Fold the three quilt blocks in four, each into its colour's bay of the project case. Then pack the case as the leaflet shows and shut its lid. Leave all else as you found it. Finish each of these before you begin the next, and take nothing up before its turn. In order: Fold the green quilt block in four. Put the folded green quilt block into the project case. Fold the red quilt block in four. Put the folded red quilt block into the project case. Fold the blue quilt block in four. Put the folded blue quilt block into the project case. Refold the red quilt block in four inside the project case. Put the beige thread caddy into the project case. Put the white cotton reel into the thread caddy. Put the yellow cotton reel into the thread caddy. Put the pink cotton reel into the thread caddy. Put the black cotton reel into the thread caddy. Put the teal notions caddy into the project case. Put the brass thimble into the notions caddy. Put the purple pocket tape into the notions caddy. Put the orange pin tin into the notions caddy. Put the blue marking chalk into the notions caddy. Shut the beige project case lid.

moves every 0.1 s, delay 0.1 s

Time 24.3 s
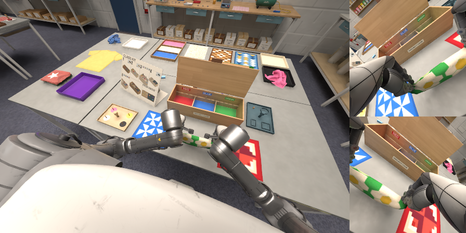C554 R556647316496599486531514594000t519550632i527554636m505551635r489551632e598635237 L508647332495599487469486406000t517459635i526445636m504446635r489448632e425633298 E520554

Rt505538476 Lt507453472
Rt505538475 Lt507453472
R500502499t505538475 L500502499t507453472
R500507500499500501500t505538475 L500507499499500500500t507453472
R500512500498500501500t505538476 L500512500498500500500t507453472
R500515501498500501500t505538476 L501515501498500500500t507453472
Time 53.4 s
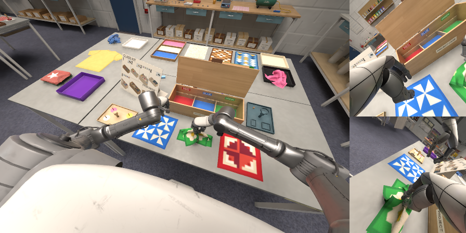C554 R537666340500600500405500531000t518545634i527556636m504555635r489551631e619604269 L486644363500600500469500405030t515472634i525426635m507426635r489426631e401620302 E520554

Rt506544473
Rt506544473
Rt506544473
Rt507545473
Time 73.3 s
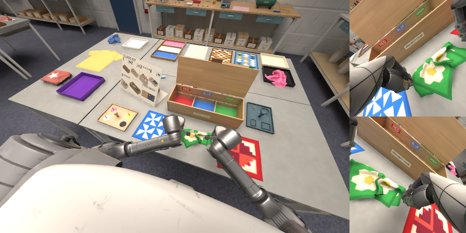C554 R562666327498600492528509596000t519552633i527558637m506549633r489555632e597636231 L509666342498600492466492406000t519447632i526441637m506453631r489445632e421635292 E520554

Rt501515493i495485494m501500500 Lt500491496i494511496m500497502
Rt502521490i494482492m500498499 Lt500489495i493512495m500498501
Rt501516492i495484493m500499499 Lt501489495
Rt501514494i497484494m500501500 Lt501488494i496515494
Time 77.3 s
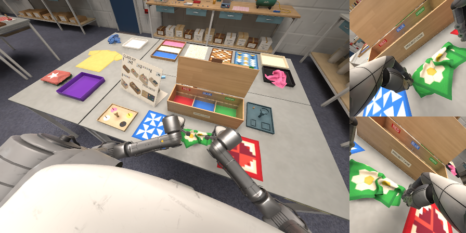C554 R562666327498600492528509596000t519555632i527560637m506547632r489555632e597636231 L509666342498600492466492406000t519446632i524439637m506452632r489445632e421635292 E520554

Rt500509496i496485494m500502501 Lt502479489i497524490m500501499
Rt500507497i495486495m500502501 Lt503474485i495526488m500503498
Rt500508497 Lt503475486i495525489
Rt500510495i495485494 Lt502477487i495525489m500502499
Rt500508497i496486495 Lt502479489i495524490m500501500
Rt500508496i497485494 Lt501481490i495522491m500500501
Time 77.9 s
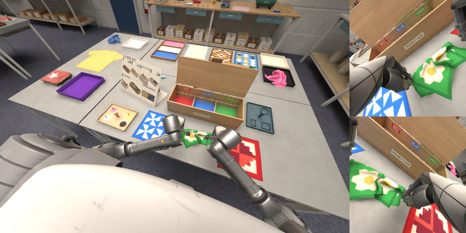C554 R562666327498600492528509596000t519554632i526560637m506548632r489555632e597636231 L509666342498600492466492406000t520444631i526439637m506453631r489445632e421635292 E520554

Rt501512494i496483493m500501500 Lt501486493i493518493m500499501
Rt500511495i496484494m500502501 Lt500491496i495515494m500498501
Rt502521489i494479491m500499499 Lt500492496i497516494m500497501
Rt502523488i494477490m500498499 Lt500491496i496517494m500498501
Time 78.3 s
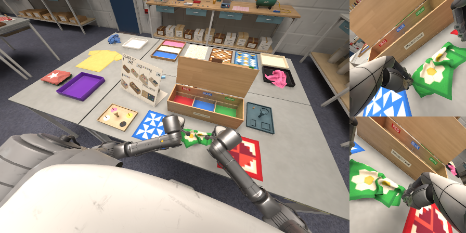C554 R562666327498600492528509596000t519554632i527560637m506548632r489555632e597636231 L509666342498600492466492406000t519445632i526439637m506452632r489445632e421635292 E520554

Rt502520489i495477490 Lt501485492i495518492m500500501
Rt501518491i496478491m501500500 Lt502481490i495521491m500501499
Rt501516492i497479491m500501500 Lt501484492i495519492m500500499
Rt501517491i499478491 Lt502481490i494521491m500501499
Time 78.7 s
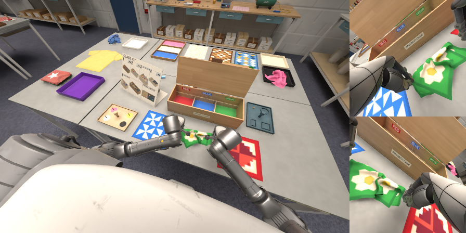C554 R562666327498600492528509596000t519555632i522562637m506547631r489555632e597636231 L509666342498600492466492406000t520445631i527441637m506452632r489445632e421635292 E520554

Rt501516492m500501501 Lt502476486i493524489m500502499
Rt502522488i493478490m500498500 Lt503473484i496528487m500503499
Rt502522488i492478490m500498499 Lt503473484
Rt501517492i494480492m500500499 Lt502479488i496525489m500501500
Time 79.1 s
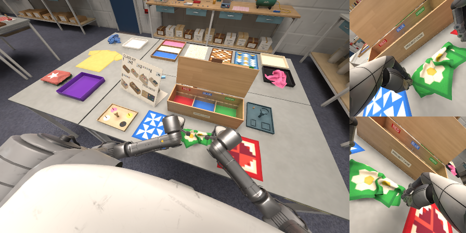C554 R562666327498600492528509596000t520555631i528559637m506548632r489555632e597636231 L509666342498600492466492406000t520445631i525438637m506453631r489445632e421635292 E520554

Rt501516492i495480492m500501500 Lt501484492i494521492m500499501
Rt501514493i493483493 Lt501483491i495521491m500499500
Rt500511495i492487495m500501501 Lt501485493i496521492m500499501
Rt500511495 Lt501487494i494518493m500499501
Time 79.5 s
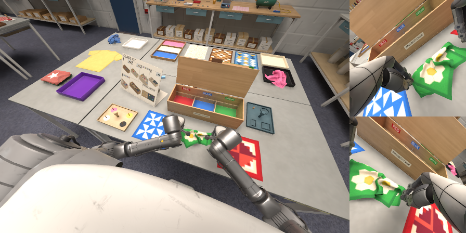C554 R562666327498600492528509596000t520557631i530557636m506548632r489555632e597636231 L509666342498600492466492406000t520445631i528440637m506453631r489445632e421635292 E520554

Rt500511495i493485494 Lt501484492i493518492
Rt500507496i494486494m500501501 Lt500491496i497516494m500497501
Rt500507497i494486495 Lt500491496i497517494
Rt500510495i495484494 Lt501486493i496519492m500499500
Rt501514493i494482493m500500499 Lt501483492i495520492m500501500
Rt500509496i495484494m500501501 Lt501482491i495521491
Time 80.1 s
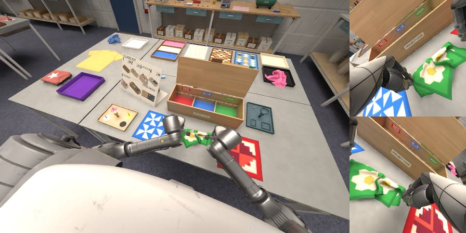C554 R562666327498600492528509596000t520555631i527560637m506548632r489555632e597636231 L509666342498600492466492406000t519445632i526439637m506452631r489445632e421635292 E520554

Rt501513494i495482493m500500501 Lt501483491
Rt501515493i496480492m500500501 Lt500490495i496517493m500498501
Rt500508496i496485494m500502500 Lt501487494i499521493m500498501
R494499500t499502499i495490496m501506502r500504500 L496498501t500492496i500516494m500494502r500497500
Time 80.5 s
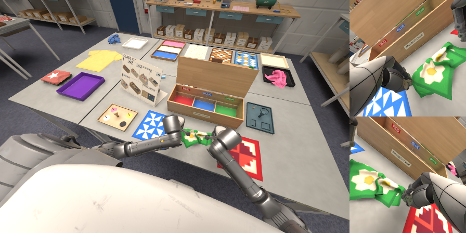C554 R562666327498600492528509596000t520556631i529559637m506548632r489555632e597636231 L509666342498600492466492406000t519446632i524438637m506453632r489445632e421635292 E520554

R484499501502501500500t496485502i497504499m501518503r500510500 L491495504500501500500t497511501i500496499m501485503r500490500
R474499501503501499500t494468503i498518499m501531505r500521501 L485493507501503500500t495528503i500482499m501472505r500479500
R467499502504501498500i501523500m500525503r500523500 L481492508502503499500t494535503i500479499m501471504r500477500
R464499503504501498500t496476501i499519500m500517500 L478491509502503499500i499483499m500483500e476488505
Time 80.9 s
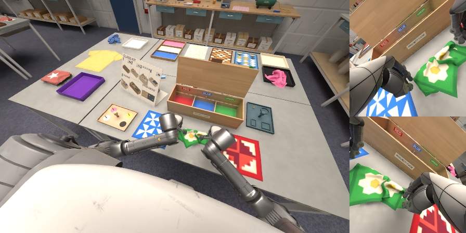C554 R554666327499600494529506595021t516534634i526570636m507572636r489571632e593638232 L505665344497600493463493407017t516463634i526428637m507431636r489429632e417633293 E520554

R465499502504501499500i499508499m500508499r500509499 L479491509501504499500m500490499r500491500
R469499502505501499500 L481492510501504499500
R472500501505501499500e482503505 L483493509502503500500t500502500
R474499501505502499500e484502506 L484494507502503500500
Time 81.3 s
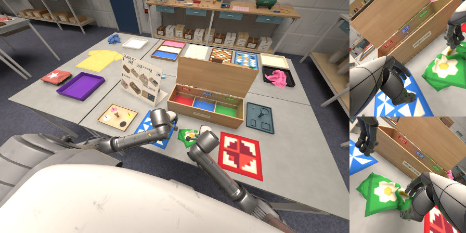C554 R540666329501600501531499595049t513518634i525583635m507583636r489584631e583640235 L497661348499600495458495409049t513481634i525417636m507417635r489416632e408628294 E520554

R476499500505502499500 L484495506502504499500
R479500500504501499500 L484495506502504499500
R482500500504501499500 L485495506502503499500
R485500499505501498500 L487497505501503499500
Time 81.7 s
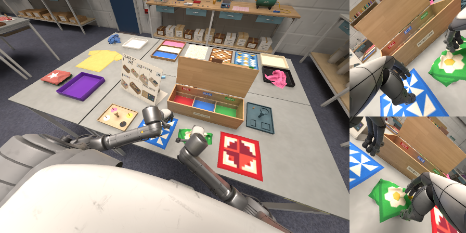C554 R531666330503600507533492594049t513518634i525583635m507584636r489584631e576642236 L490659352499600498453498412050t513482634i525417636m507416635r489416632e400624294 E520554

R487500499505501498500 L488498505501503499500
R490506499505501499500 L488498504501502500500
R492515498505500499500 L490499503501501500500
R494519498505500499500 L492499502
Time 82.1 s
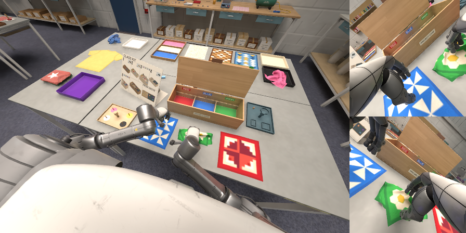C554 R525668330506599514534484593049t513518634i525583635m507584636r489584631e572642236 L484659354500600500450500413050t513482634i525417636m507416635r489416632e394620294 E520554

R497519498504500499500e502501496 L494499501
R498513498e503500499 L496499500
R500506499501500500500
hold
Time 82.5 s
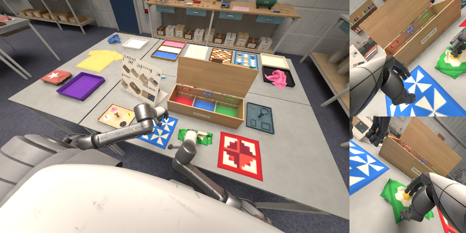C554 R524675330507598519534480592049t513518634i525583635m507584636r489584631e572643234 L482659355500600500450500413050t513482634i525417636m507416635r489416632e391618293 E520554

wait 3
R501499498 L501499499
L502499499
hold
R501499499
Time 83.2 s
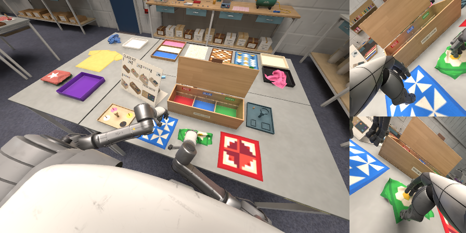C554 R524675330507598519534480592049t513518634i525583635m507584636r489584631e572643233 L482659355500600500450500413050t513482634i525417636m507416635r489416632e391618293 E520554

hold
hold
R501501499
R501503499
R501504499
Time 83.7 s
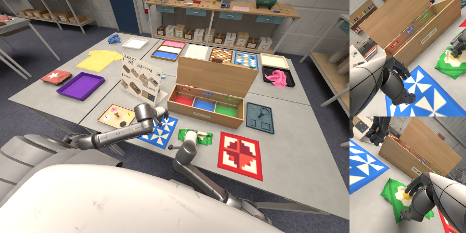C554 R524676330507598519534480592049t513518634i525583635m507584636r489584631e572643233 L482659355500600500450500413050t513482634i525417636m507416635r489416632e391618293 E520554

R500505499
R500506499
R500506499
R501504498
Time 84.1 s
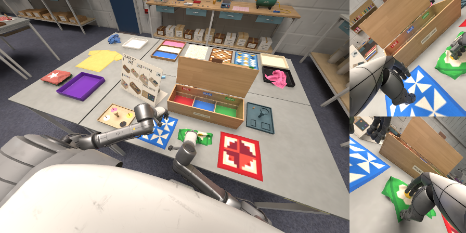C554 R524678330507598519534480592049t513518634i525583635m507584636r489584631e572643233 L482659355500600500450500413050t513482634i525417636m507416635r489416632e391618293 E520554

R501503498
hold
Rt500499500
hold
Rt500498500
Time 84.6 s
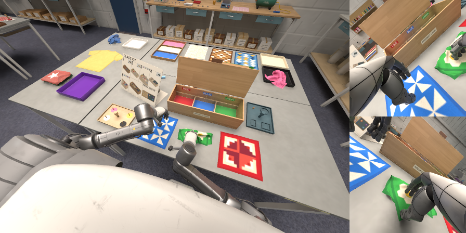C554 R524679330507598519534480592048t513519634i525583635m507584636r489584631e572643233 L482659355500600500450500413050t513482634i525417636m507416635r489416632e391618293 E520554

hold
R500502497
R499502495t500498500
R497501492
R497501490t499495501
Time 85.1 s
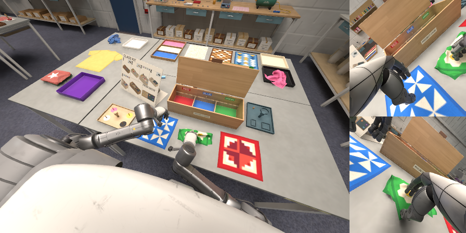C554 R524679329507598519534480592047t514521633i525583635m507584636r489584631e572643232 L482659355500600500450500413050t513482634i525417636m507416635r489416632e391618293 E520554

R497501489
R497501489t499494501
R497501490
R497501490t499494500e501500496
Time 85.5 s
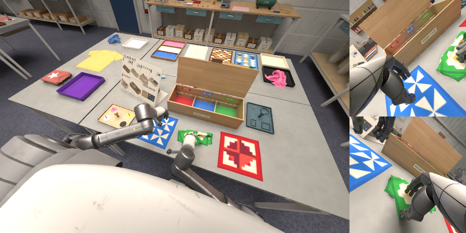C554 R522679325507598519534480592047t514520634i525583635m507584636r489584631e571643229 L482659355500600500450500413050t513482634i525417636m507416635r489416632e391618293 E520554

R497502490t499494500e502500496
R497502489t499494500
R497501489t499493500
R497501490
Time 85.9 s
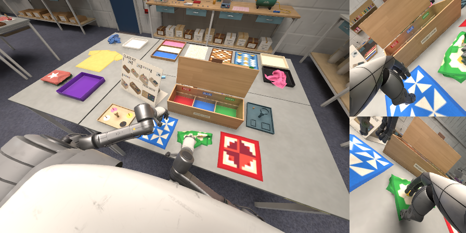C554 R520679322507598519534480592048t513519634i525583635m507584636r489584631e571644227 L482659355500600500450500413050t513482634i525417636m507416635r489416632e391618293 E520554

R498501491
R499501493
R499502495
Rt499496501
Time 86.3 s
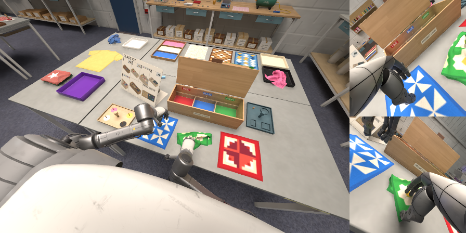C554 R520679319507598519534480592051t513517634i525583635m507584636r489584631e571644225 L482659355500600500450500413050t513482634i525417636m507416635r489416632e391618293 E520554

hold
hold
R501502499498500501500
R501503499495500502500
R501504500494500502500
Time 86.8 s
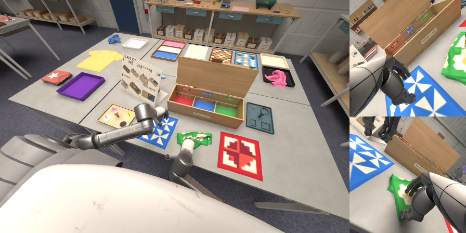C554 R520679319507598517534481592049t513518634i525583635m507584636r489584631e570644225 L482659355500600500450500413050t513482634i525417636m507416635r489416632e391618293 E520554

R501504500494500502500
R502504499494500502500
R502504499493500502500
R502504499493500502500
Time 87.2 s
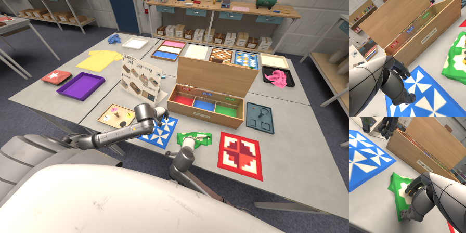C554 R520680319503600508534491593049t513518634i525583635m507584636r489584631e569644227 L482659355500600500450500413050t513482634i525417636m507416635r489416632e391618293 E520554

R501503499494500502500
R501503499497500502500
hold
hold
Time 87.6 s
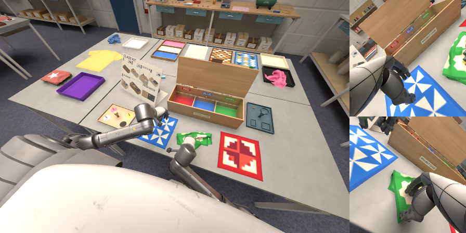C554 R520681319500600500535500594053t513515635i525583635m507583635r489584631e568644228 L482659355500600500450500413050t513482634i525417636m507416635r489416632e391618293 E520554

Rt500504499i500498500m500499500r500497500
Rt501509499i500496500m500498500r500494500
Rt501514498i500493499m500497499
Rt501510499m500496500r500496500
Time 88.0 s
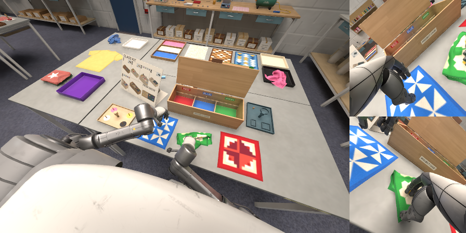C554 R520681319500600500535500594049t513518634i525582635m507583635r489581631e568644228 L482659355500600500450500413050t513482634i525417636m507416635r489416632e391618293 E520554

Rt500510499i499492499m500495500r500496500
R501501499t501514497i499489499m500493500r500496500
R501501500t501517496i499488498m500493499r500495500
R502501502t500514496i499490498m500493499r500495500e502499506
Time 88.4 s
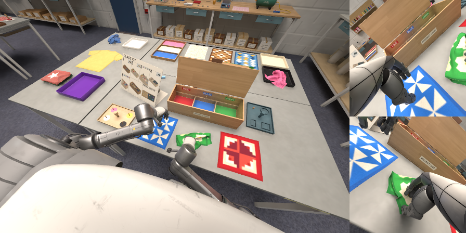C554 R520681319500600500535500594026t516533632i524573634m507576634r489575631e568644228 L482659355500600500450500413050t513482634i525417636m507416635r489416632e391618293 E520554

Rt500509497i500492498m500494499r500494500e502499506
R501500501t497487505i501506503m500502502r500499500
R501500501t498488505i501505503m500501502r500497500
R501500502t498492504i501502502m500499502r500495500
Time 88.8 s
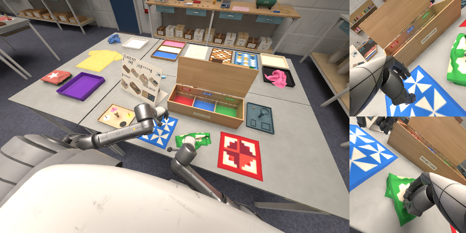C554 R520681320500600500535500594007t518543630i524563633m507569633r489569631e568644229 L482659355500600500450500413050t513482634i525417636m507416635r489416632e391618293 E520554

R502501502t500501501i501499501m500497501
R502501502i501499501m500497501r500495500
R502502502t501504501i500498501m500496501r500495500
R502502502i500497500m500496500r500495500
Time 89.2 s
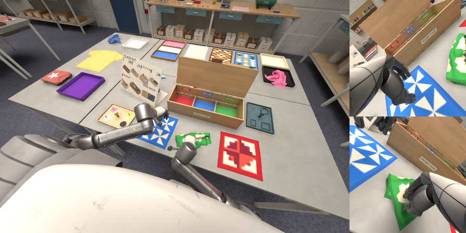C554 R521681322500600500535500594013t516536634i525563635m506567635r489564631e568644231 L482659355500600500450500413050t513482634i525417636m507416635r489416632e391618293 E520554

R502502502t501505500i500497500m500495500r500495500
R502502502t501507499i500496500m500495500r500495500
R503502502t501507499m500495500r500494500
R503502502t501506500i500496501m500495500r500494500
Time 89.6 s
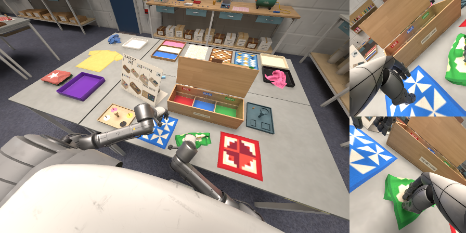C554 R521681323500600500535500594004t517540635i525559635m506561635r489558632e568643232 L482659356500600500450500413050t513482634i525417636m507416635r489416632e391618293 E520554

R502502502t501504500i500497501m500495500
R502502502t501505500i500496500m500495500
R503503502t501507499i500496499m500495500
R503503502t501511497i499494498m500498499
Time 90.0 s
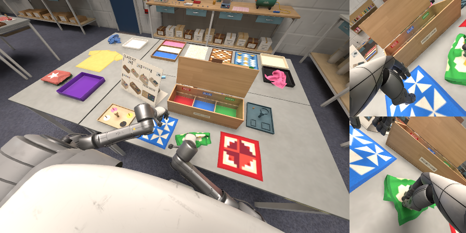C554 R522680324500600500535500594000t517543635i525555636m506554635r489552632e569643233 L482659356500600500450500413050t513482634i525417636m507416635r489416632e391618293 E520554

R502503502t502521492i497489495m500496497
R502503502t503528488i496485493m499494496
R502502501t503526489
Rt503525489
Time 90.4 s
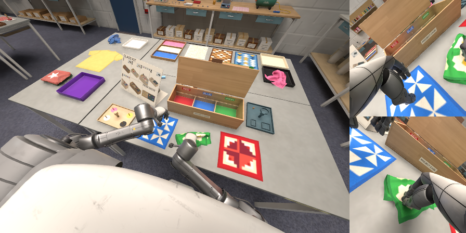C554 R522681325500600500535500594000t518547635i526554635m507553635r489552632e569643233 L482659356500600500450500413050t513482634i525417636m507416635r489416632e391618293 E520554

R501502499t503524489i494487494
Rt503523490
Rt502523490
Rt502522491i492488495
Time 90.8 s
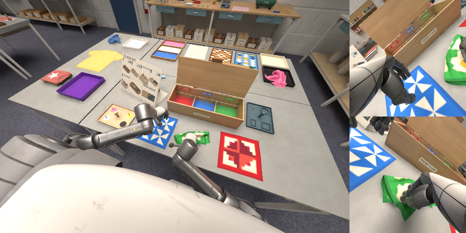C554 R522681326500600500535500594000t518549634i529552635m506552634r489552632e569643233 L482659355500600500450500413050t513482634i525417636m507416635r489416632e391618293 E520554

Rt502521491
Rt502521491i493486494
Rt502522490i496482493
Rt502523490
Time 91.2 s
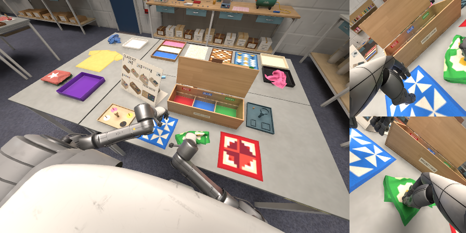C554 R522681326500600500535500594000t518549634i524557636m506551634r489552632e569643233 L482659355500600500450500413050t513482634i525417636m507416635r489416632e391618293 E520554

Rt502523490
Rt503523490
R501501498t502521490i498484493m500497498r500501500
R502498498t500506496i500496498m501508501r499510501
R502494498t497483500i500517501m501521502r499524501
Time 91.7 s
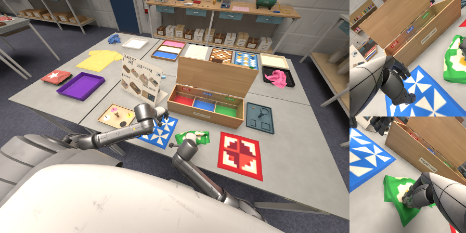C554 R522681326500600500535500594000t518549634i526555636m506551634r489552632e569643233 L482659355500600500450500413050t513482634i525417636m507416635r489416632e391618293 E520554

R502489498t495471501i498526501m501534504r500527500
R503486497t495471501i500523500m500524501r501518499
R504486497500497500500i499514499r500511499
R504487497500494500500t499494499e513498504
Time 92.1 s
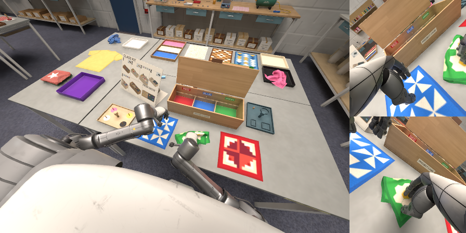C554 R523677325500600500535500594040t514524635i526577637m507582637r489579632e569643233 L482659355500600500450500413050t513482634i525417636m507416635r489416632e391618293 E520554

R505487496500492500500
R506487496500492500500
R506487495500492500500
R506488494500492500500
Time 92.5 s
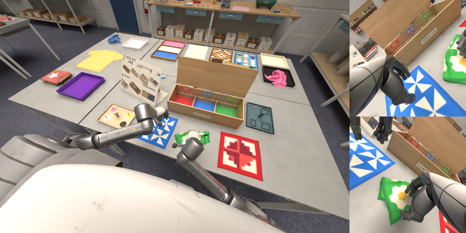C554 R525671324500600500525500597049t513518634i525583636m506583636r488585632e575642233 L482659355500600500450500413050t513482634i525417636m507416635r489416632e391618293 E520554

R508488494500492500500
R508489494500493500500
R507491495500494500500
R505494496500496500500
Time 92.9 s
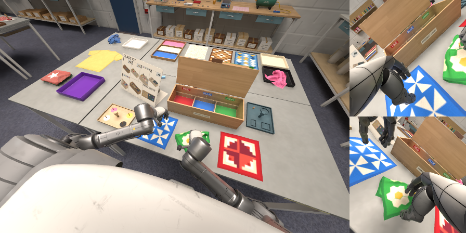C554 R528667322500600500513500599049t513518634i525583636m506583636r488585632e581641233 L482659355500600500450500413050t513482634i525417636m507416635r489416632e391618293 E520554

R503497497
hold
hold
R501500499500504500500r500499500 L497499500
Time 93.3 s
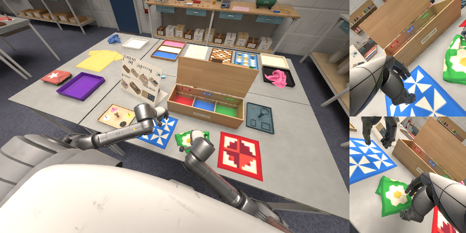C554 R529665321500600500510500600049t513518634i525583636m506583636r488585632e583641233 L482659355500600500450500413050t513482634i525417636m507416635r489416632e391618293 E520554

R502501499500509500500t499497500i500503500m500503500r500503500 L494499501t499503500i500496500m500496500r500496500
R501502498500513500500t499494500i500507500m500507500r500506500 L492499502t499505500i500495500m500495500r500495500
R501502498500515500500t499494500i500507500r500507500 L490499503
R502503498500516500500 L489499503
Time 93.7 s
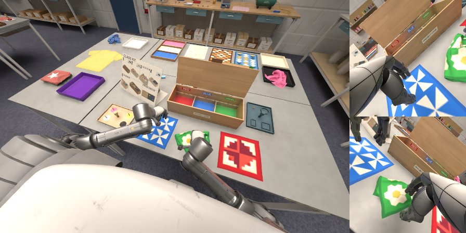C554 R529666321500600500521500598055t513515634i525586636m506587636r488587632e579642231 L480659356500600500450500413055t513485634i525413636m507413635r489413632e389617292 E520554

R502504498500517499500e480503499 L489499503
R502505498500517499500e480502501 L489499503
R501505498500517500500e479502500 L490499503
R501506498500517500500 L490499503
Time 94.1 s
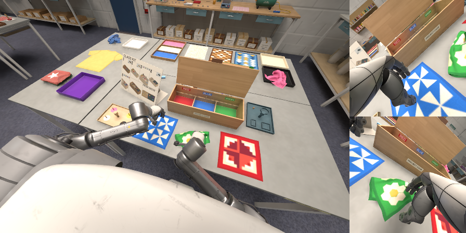C554 R530668320500600500545500590063t512512634i525591636m506590636r488592632e570643230 L475659358500600500450500413059t512487634i525412636m507412635r489411632e386614292 E520554

R501506499500517499500 L490499503
R501506499500517499500 L491499502
R501506499500516500500 L491499502
R501507499501516499500e483499504 L491499502
